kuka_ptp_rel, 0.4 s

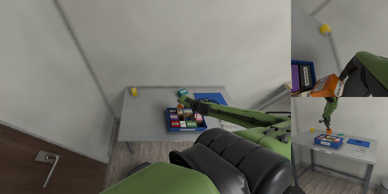R joints -39 70 106 -20 43, 394 -462 161, 25 -33 -91, 94 32 14, 22, tips 15 21 125, 15 72 126, 6 44 66, -10 42 59. Torso joints 878. Base. Head -25 52. Camera 118 -33 806, 56 -26 -79, -42 -91 0

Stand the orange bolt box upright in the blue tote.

PTP_REL {A1 -11.03, A2 13.04, A3 -5.26, A4 22.78, A5 -3.94}
GRIP(7.7)
